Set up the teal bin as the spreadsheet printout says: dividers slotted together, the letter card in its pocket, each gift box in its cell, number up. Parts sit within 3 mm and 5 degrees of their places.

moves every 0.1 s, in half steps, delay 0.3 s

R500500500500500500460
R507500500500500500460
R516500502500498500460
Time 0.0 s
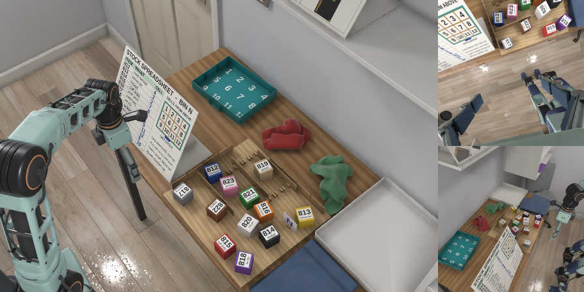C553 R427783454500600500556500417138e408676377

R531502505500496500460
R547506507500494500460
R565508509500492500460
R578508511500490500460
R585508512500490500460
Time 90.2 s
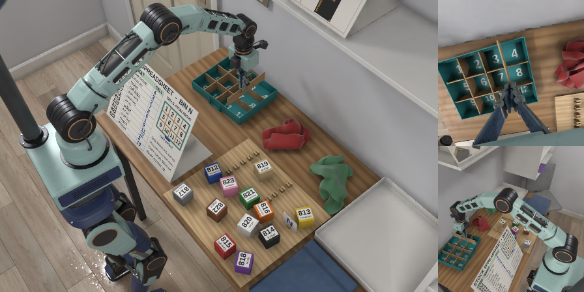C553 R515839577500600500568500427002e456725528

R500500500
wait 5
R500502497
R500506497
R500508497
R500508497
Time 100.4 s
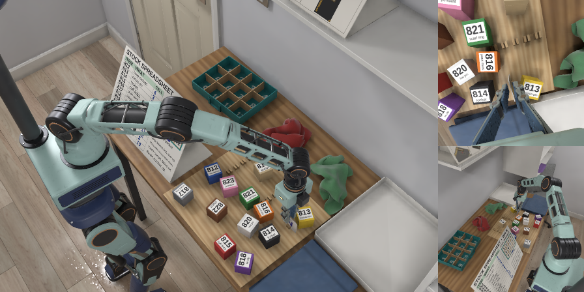C553 R546846443500600500579500561014e470732448

R500500500501500498486
hold
hold
hold
hold
hold
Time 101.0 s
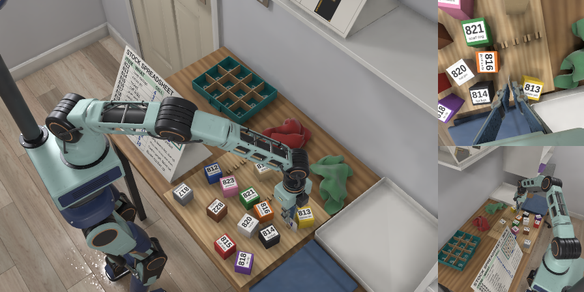C553 R546846443501600500579499561001e470731448

hold
hold
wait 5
R500488500
R500474500
R500458500
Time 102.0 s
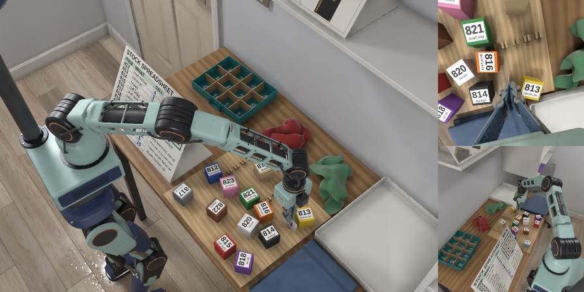C553 R546846443501600500579499561001e470731448

R500448500
R499438502
R499436504
R492436519
R483444537499498502500
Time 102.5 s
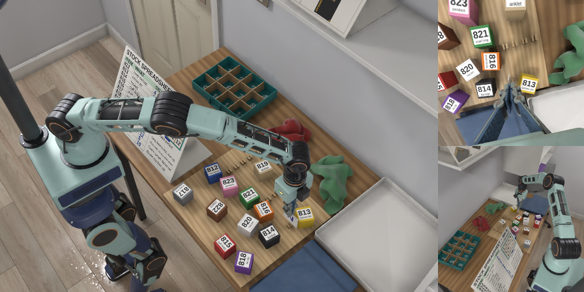C553 R546834443501600500579499561001e467724448

R471466561
R463488579
R460500587
R459502591502498501500
R459502591
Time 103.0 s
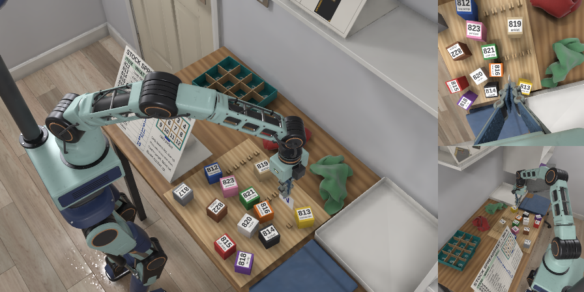C553 R540822456501600499579500561001e462712454

R459500591502498501500
R458500593
R459502591500498500500
R458504593
R458504590502498501500
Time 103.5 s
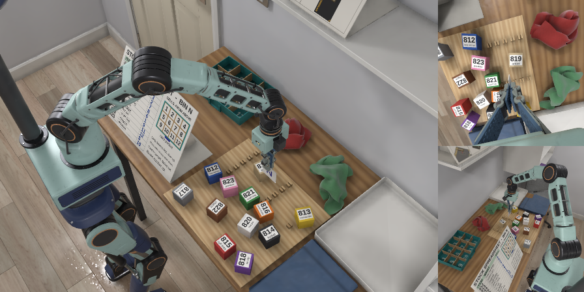C553 R529823481501600500578499563001e457703465

R456502592502498501500
R456500592500498500500
R457500595500498500500
R461502592502498501500
R460504590502498501500
